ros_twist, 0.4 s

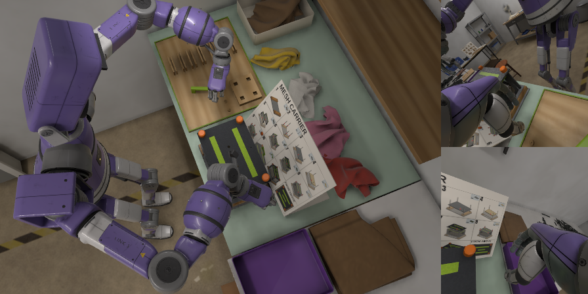R 538 -161 253, 1 -1 -100, 92 -39 1, 36, tips 15 21 124, 23 72 125, 7 73 125, -10 40 66. L 429 280 174, 1 0 -100, 31 95 0, 33, tips 15 -23 124, 23 -72 125, 7 -71 125, -10 -40 66. Base. Camera 454 -413 1414, -2 35 -94, 100 -8 -5

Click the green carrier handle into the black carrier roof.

right_twist: {linear: {x: -0.057, y: -0.115, z: 0.030}, angular: {x: 0.00, y: 0.02, z: 1.40}}
right_gripper: {position: 0.036}
right_thumb: {thumb_x: 0.000, thumb_y: 0.000, thumb_z: 0.000}
right_index: {index_x: 0.000, index_y: 0.000, index_z: 0.000}
right_middle: {middle_x: 0.000, middle_y: 0.000, middle_z: 0.000}
right_ring: {ring_x: 0.000, ring_y: 0.000, ring_z: 0.000}
left_twist: {linear: {x: -0.096, y: 0.149, z: -0.120}, angular: {x: 0.01, y: 0.00, z: 0.31}}
left_gripper: {position: 0.034}
left_thumb: {thumb_x: 0.000, thumb_y: 0.000, thumb_z: 0.000}
left_index: {index_x: 0.000, index_y: 0.000, index_z: 0.000}
left_middle: {middle_x: 0.000, middle_y: 0.000, middle_z: 0.000}
left_ring: {ring_x: 0.000, ring_y: 0.000, ring_z: 0.000}
cmd_vel: {linear: {x: 0.000, y: 0.000}, angular: {z: 0.000}}
